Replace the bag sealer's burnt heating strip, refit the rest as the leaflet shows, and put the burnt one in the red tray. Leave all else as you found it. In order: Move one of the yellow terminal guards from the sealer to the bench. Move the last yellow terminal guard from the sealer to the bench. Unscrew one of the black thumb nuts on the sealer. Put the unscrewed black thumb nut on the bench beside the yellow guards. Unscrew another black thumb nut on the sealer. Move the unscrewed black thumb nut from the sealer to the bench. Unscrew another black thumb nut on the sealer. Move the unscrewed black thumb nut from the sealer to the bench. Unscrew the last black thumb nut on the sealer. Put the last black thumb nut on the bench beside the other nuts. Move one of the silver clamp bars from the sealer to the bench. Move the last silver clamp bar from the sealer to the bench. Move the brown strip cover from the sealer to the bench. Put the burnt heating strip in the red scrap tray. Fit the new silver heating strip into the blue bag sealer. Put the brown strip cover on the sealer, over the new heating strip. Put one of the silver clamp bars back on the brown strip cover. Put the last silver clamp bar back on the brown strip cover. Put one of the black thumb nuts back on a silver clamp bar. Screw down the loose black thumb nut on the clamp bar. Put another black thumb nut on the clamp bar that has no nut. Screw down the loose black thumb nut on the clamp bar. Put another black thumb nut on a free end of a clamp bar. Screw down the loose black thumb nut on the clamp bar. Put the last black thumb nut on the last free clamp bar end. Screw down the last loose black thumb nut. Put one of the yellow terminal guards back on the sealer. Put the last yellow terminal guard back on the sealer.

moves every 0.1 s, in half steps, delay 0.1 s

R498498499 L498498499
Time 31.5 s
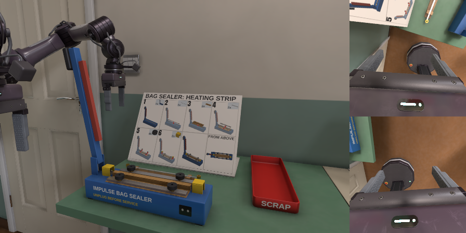C510 R421538342500600500484500401110e360461301 L443532461500600500484500401110e384457506

R498494499 L498494499
R497484501e505486503 L497484501e504486496
R497470501e504470502 L496470500e504470497
R496458500e504460502 L496456500e504460496
R496448500e503456504 L497448501e504456493
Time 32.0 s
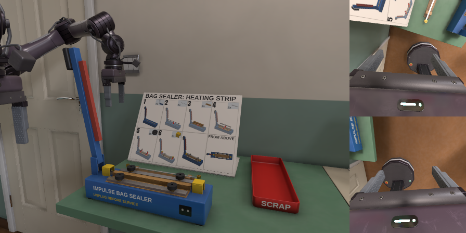C510 R421533342500600500484500401110e360457301 L443527461500600500484500401110e384453506

R498450499e504458504 L498450499e504456493
R498458499e504460504 L498458499e505458494
R498460499e504460504 L498458499e505460494
R497458501e504460504 L498458499e504460496
R497458501e505460503 L496458500e504460496
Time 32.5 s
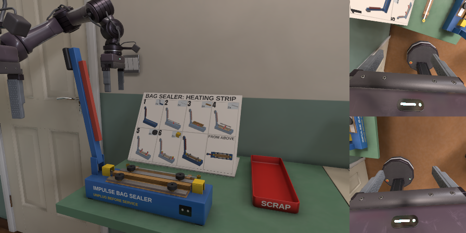C510 R421520342500600500484500401110e359445301 L444514461500600500484500401110e383441505

R497460501e505460503 L496460500e504460496
R498458499e505460503 L497460501e504460496
R496460498e505462503 L497462501e505460494
R497468501e506464501 L498468499e506464496
R497484501e506476501 L496480498e506476496
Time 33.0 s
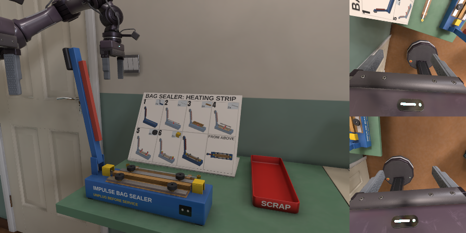C510 R421509342500600500484500401110e359434301 L443503462500600500484500401110e383430505

hold
hold
R498496499
hold
hold
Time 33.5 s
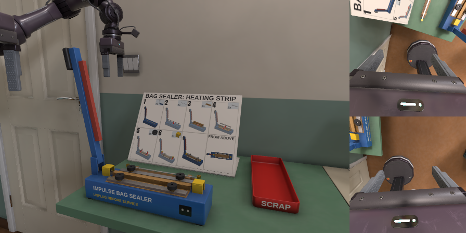C510 R421508342500600500484500401110e360431301 L443502461500600500484500401110e384427506

B500499502
B502495507
B504488514
B507482522
B509477529
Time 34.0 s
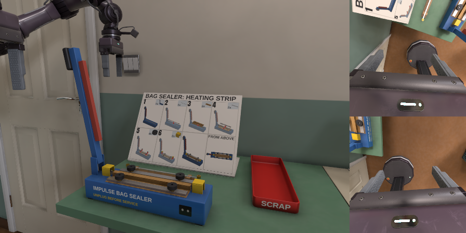C510 R423507342500600499487499401110e362431299 L442502463500600499487499401110e382427505

B512472536
B514466542
B516461549
B517457555
B519454559
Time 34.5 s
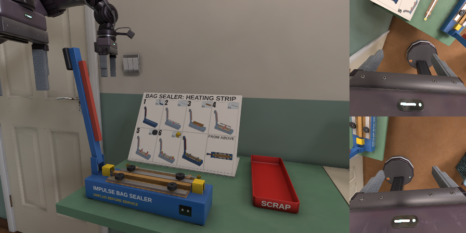C510 R438508342500600500503500400110e383431291 L437502464500600500503500400110e372427496

B522450564
B524446569
L501500498 B525443573
B526441576
B526440578
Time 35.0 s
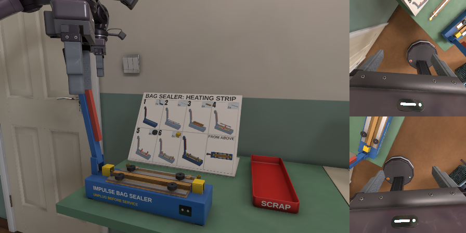C510 R462508347500600500529500404110e421431284 L429502465500600500529500404110e358427480

B527438580
B528438581
B529437581
B528438580
B527438580
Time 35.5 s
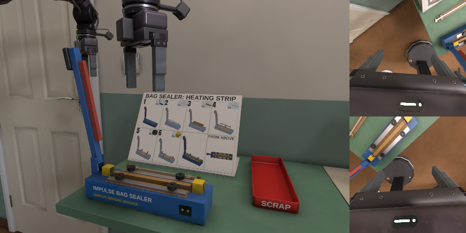C510 R487507361500600500558500418110e467431288 L419502463500600500557500418110e347427455

B527439579
B526441576
B525444573
B523447569
B522450565
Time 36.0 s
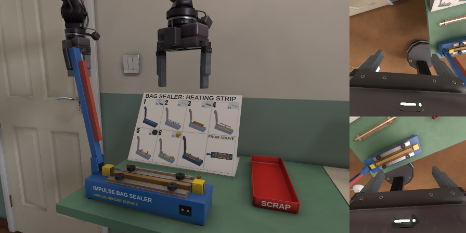C510 R504508379500600500577500437110e508431306 L412502459500600500577500436110e343427430

B520453560
B518457554
B515462549
B513467543
B511471536
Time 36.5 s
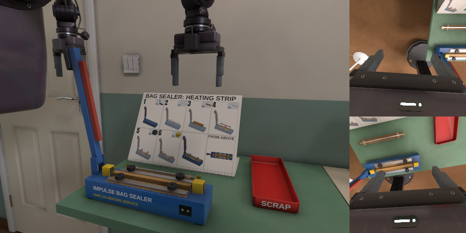C510 R514508398500600500590500456110e535431327 L406502454500600500590500455110e346427410

B509477529
B507483522
B505488515
B502494507
hold
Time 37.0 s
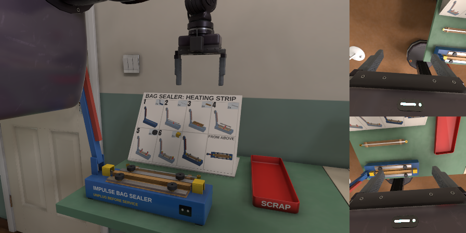C510 R517508407500600500594500465110e545431339 L404502452500600500594500465110e349427402

hold
hold
hold
hold
hold
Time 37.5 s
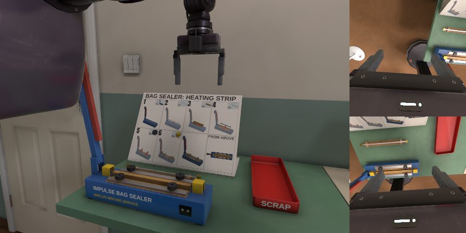C510 R517507407500600500594500466110e545431339 L403502452500600500594500465110e349427401

hold
hold
hold
R498502495500496500500
R500506491500490500495e496492498
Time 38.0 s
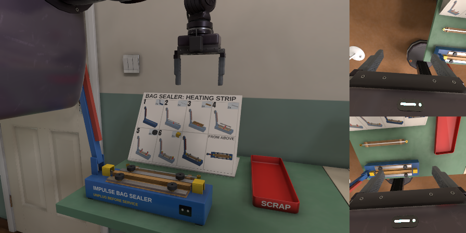C510 R517508407500600500594500466110e545431339 L404502452500600500594500465110e349427401

R500512487500484500500e495486493
R498518481500476500490e496486489
R496522476500472500500e497486487
R496522476500470500486e497486487
R498522477500470500500e501494489
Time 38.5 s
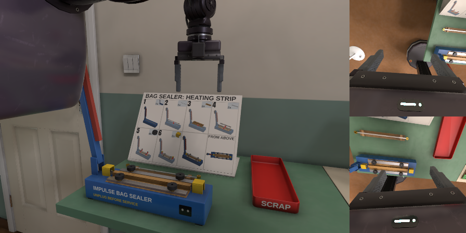C510 R516512403500600500599500486096e545428336 L404502452500600500594500465110e349427401

R498522477500472500495e506504492
R498522477502472501500e508508493
R498524477500470500496
R498522477500470500500
R496522476500470500495
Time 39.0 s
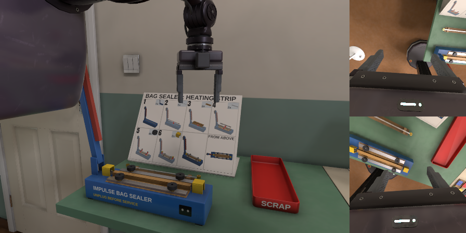C510 R516519397500600500599500512087e547428332 L404502452500600500594500465110e349427401

R498522477500470500500
R498522477500472500496
R498522477500472500500
R498522477500470500495
R499522475500470500500
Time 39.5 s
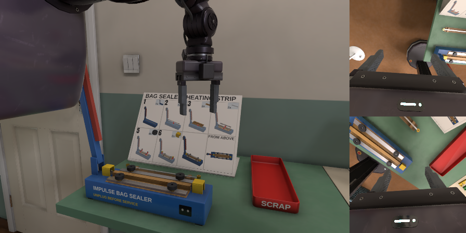C510 R515526391500600500591500542073e549431330 L404502452500600500594500465110e349427401

R497522474500472500496e514522494
R496522476502470501500
R498522477500470500495
R497522479500472500500
R495524478500472500496
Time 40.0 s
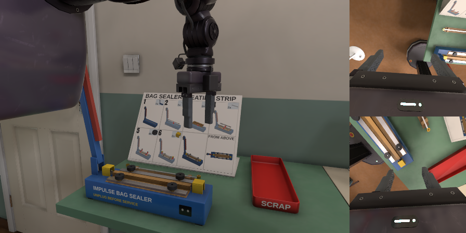C510 R515532385500600500575500567064e552435327 L404502452500600500594500465110e349427401

R496522476500470500500e511520496
R498522477500470500495e513526495
R498522477500470500500
R498522477500472500496
R497522479500472500500e509522495
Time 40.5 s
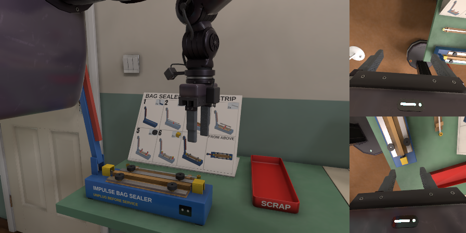C510 R514539379500600500552500585051e555440325 L404502452500600500594500465110e349427402

R496520480500474500500e512528495
R496512485500482500500
R498506490500488500500
R499504493
R500500496500500500503
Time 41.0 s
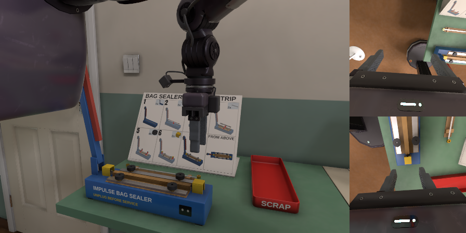C510 R514543375500600500536500593051e557445323 L404502452500600500594500465110e349427401

hold
hold
hold
R498500499500500500496
hold
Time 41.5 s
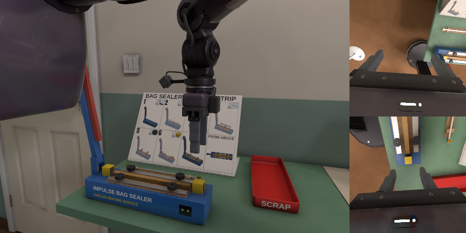C510 R514543375500600500536500593054e557445323 L404502452500600500594500465110e349427401

hold
R501498498502500501506
hold
hold
hold
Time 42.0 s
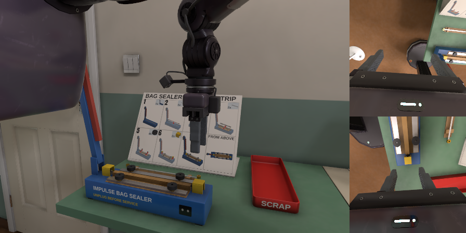C510 R514543375499600500536500593050e558445322 L404502452500600500594500465110e349427401

hold
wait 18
R499508497500500500503
R499522497500500500493
R498538499e504526520
R500550500500500500488e505544521
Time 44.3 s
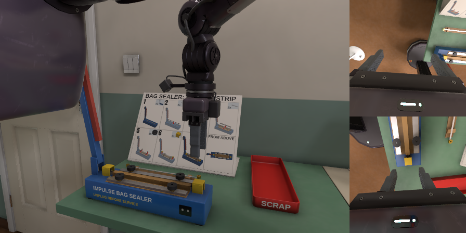C510 R514547375499600500536500593050e558446323 L404502452500600500594500465110e349427401

R501556498e505546518
R502554496e505546513
R500540496e502532510
R499526497e499516511
R498512499e498508508
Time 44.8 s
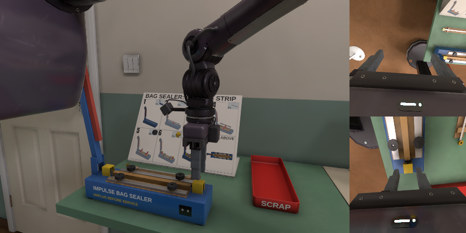C510 R514560375499600500536501593038e559457327 L404502452500600500594500465110e349427401

R499502497501500498503
R499498497
hold
hold
R499500497500500500503
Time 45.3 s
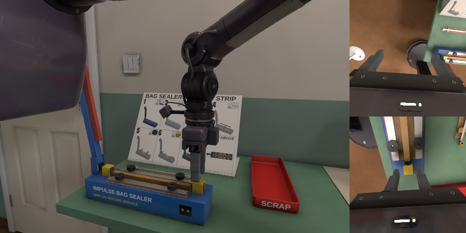C510 R514561375500600500536500593041e559458328 L404502452500600500594500465110e349427401

R499500497500500500495
hold
hold
hold
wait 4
R499496497
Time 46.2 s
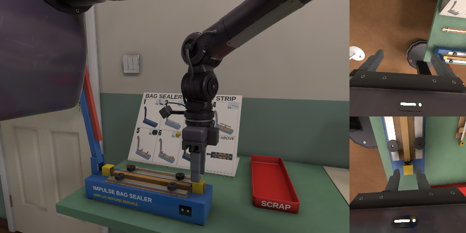C510 R514562375500600500536500593036e559458328 L404502452500600500594500465110e349427401

hold
R499498497
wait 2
R499506497
R501514498e501518503
R503524499e504528500
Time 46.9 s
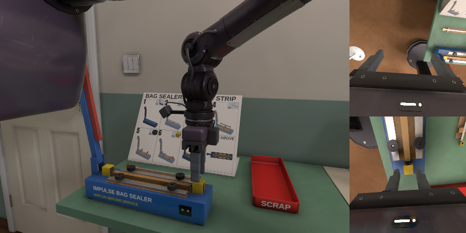C510 R514562375500600500536500593036e559458328 L404502452500600500594500465110e349427401

R504528497
R501524498
R499518497502498501500
R498508499
R499502497500500500500
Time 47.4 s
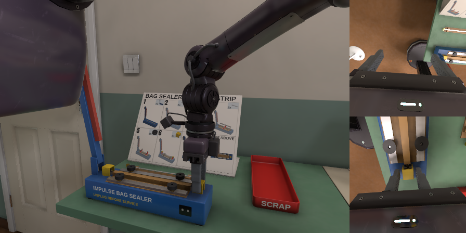C510 R514568375500600500535500593036e559463328 L404502452500600500594500465110e349426402

hold
hold
R501498498500500500495
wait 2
R498498499
hold
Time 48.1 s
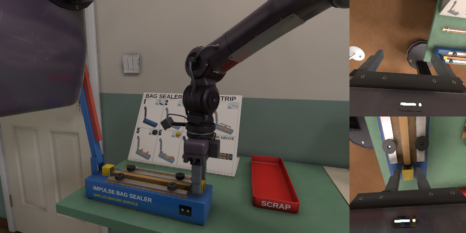C510 R515569375500600500535500593036e559463328 L404502452500600500594500465110e349426402

R499498497500500500495
R499500497
R499500497500500500495
hold
R499498497500500500495
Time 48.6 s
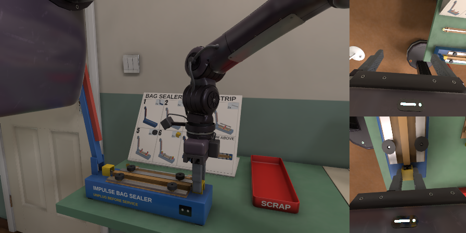C510 R514569375500600500536500593024e559463328 L404502452500600500594500465110e349426402

hold
R499498497500500500495
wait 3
R499496497
R499492497
R499488497
R498488499
R498488499
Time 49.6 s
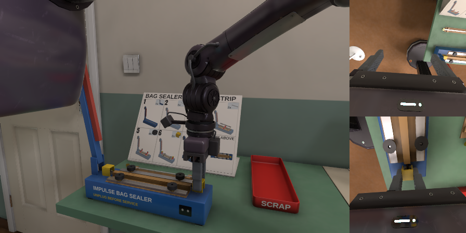C510 R515568375500600500536500593023e560463328 L404502452500600500594500465110e349426402

R498486499
R499486497
R501488498501502498500
R500488500
R500488500
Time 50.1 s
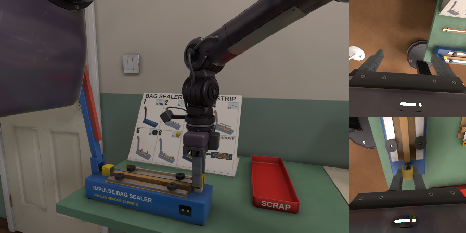C510 R514564375500600500536500593023e560462327 L404502452500600500594500465110e349426402

R499490497
R499492497
hold
hold
hold
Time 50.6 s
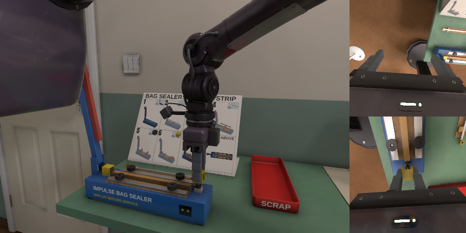C510 R514562375500600501536499593023e560461326 L404502452500600500594500465110e349426402

R505498503
R515496510
R529498519
R540502527499498502500
R548510535
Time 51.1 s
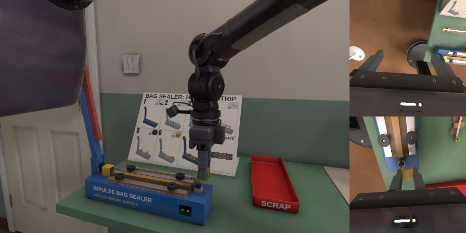C510 R519562379500600500536500593023e560461326 L404502452500600500594500465110e349426402

R551518541e495498520
R553522542
R552520544
R550520543
R549520545
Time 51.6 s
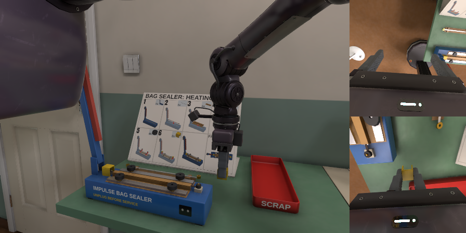C510 R532567389499600500535501593023e559462330 L404502452500600500594500465110e349427401

R548522542
R548522539
R540530527
R528538516
R513538504e488514523
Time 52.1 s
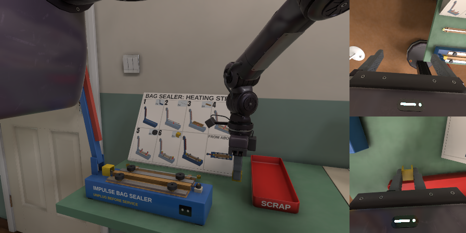C510 R546575401499600500535501594023e556465338 L404502452500600500594500465110e349427401

R503534499
R499524497
R497514496
R498504499
hold
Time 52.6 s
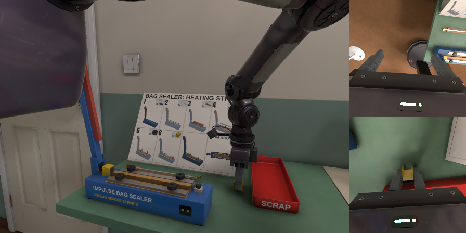C510 R547583401500600500535500594023e555468341 L404502452500600500594500465110e349427401

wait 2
R499500497
hold
R499500497
R498502499
hold
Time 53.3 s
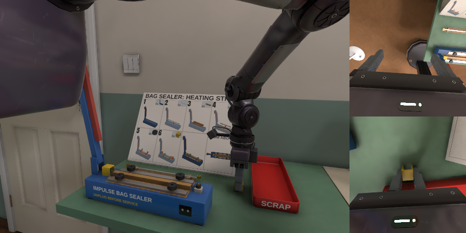C510 R547583401500600500535500594023e554469341 L404502452500600500594500465110e349427401

R499502497
hold
R499502497
R499502497
R499498497
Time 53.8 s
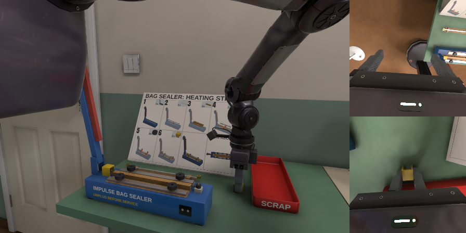C510 R547584402500600500535500593023e554469341 L404502452500600500594500465110e349427401

hold
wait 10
R499500497
hold
hold
hold
